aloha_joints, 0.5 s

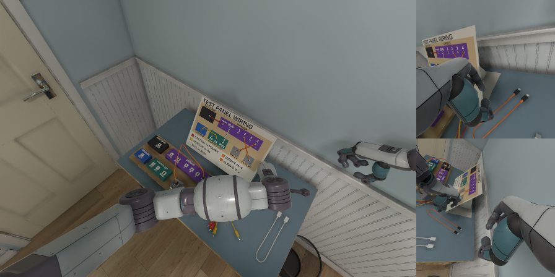R joints 88 86 -71 95 110 -59 -37, 624 -560 344, 1 0 -100, 77 64 1, 10, tips 24 37 133, 26 80 135, 9 54 93. L joints 63 -8 -72 85 3 -96 91, 631 -331 136, 9 -15 -98, -96 -28 -5, 10, tips 24 -37 133, 26 -80 135, 9 -55 93. Torso joints 524. Base. Camera 233 -125 910, 60 9 -80, 18 -98 3
[1.102, -0.136, -1.259, 1.478, 0.044, -1.681, 1.584, 0.09, 0.024, -0.037, 0.133, 0.026, -0.080, 0.135, 0.009, -0.055, 0.093, 1.534, 1.501, -1.247, 1.666, 1.918, -1.025, -0.643, 0.08, 0.024, 0.037, 0.133, 0.026, 0.080, 0.135, 0.009, 0.054, 0.093, 0.524, 0.000, 0.000, 0.000]

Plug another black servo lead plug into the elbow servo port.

[1.172, -0.227, -1.492, 1.238, 0.038, -1.431, 2.173, 0.08, 0.024, -0.036, 0.133, 0.026, -0.080, 0.135, 0.009, -0.054, 0.092, 1.534, 1.502, -1.247, 1.667, 1.919, -1.024, -0.642, 0.08, 0.024, 0.037, 0.133, 0.026, 0.081, 0.135, 0.009, 0.054, 0.092, 0.524, 0.000, 0.000, 0.000]
